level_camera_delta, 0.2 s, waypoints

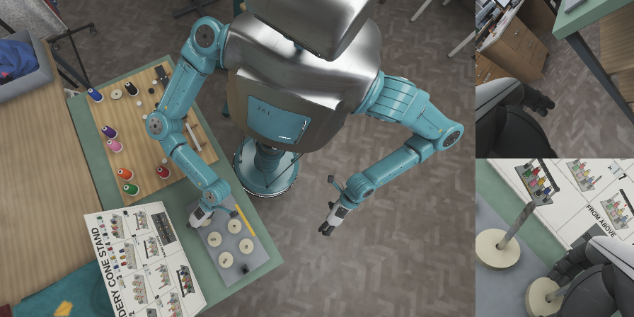R -159 901 41, 0 100 0, -79 0 -61, 50, tips 15 14 125, 22 78 126, 4 79 125. L 330 942 52, 0 100 0, 41 0 91, 96, tips 15 12 123, 21 -106 124, 4 -106 125. Base. Camera 928, -3 95 31, 100 3 0

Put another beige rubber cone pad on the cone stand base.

R499491500500502500504t500498500i500503500m500503500 B500500500
